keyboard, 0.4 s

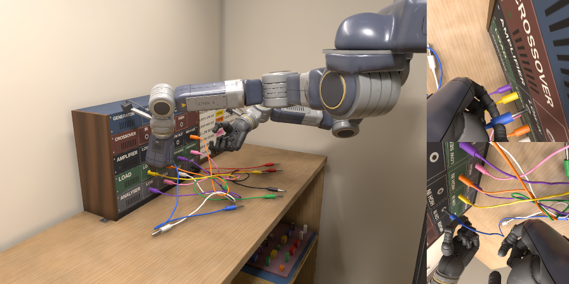R -8 281 1002, -63 -27 -73, -27 96 -12, 12, tips 17 28 107, 17 66 108, 7 44 74, -10 41 66, -21 39 59. L -159 341 979, 7 51 86, 27 -84 47, 2, tips 19 -34 106, 18 -57 108, 7 -45 63, -10 -43 56, -22 -42 51. Base. Camera 1311, 0 28 96, 100 1 0

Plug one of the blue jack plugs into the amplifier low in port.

L> a7 w4 i1 q4 j2 x2
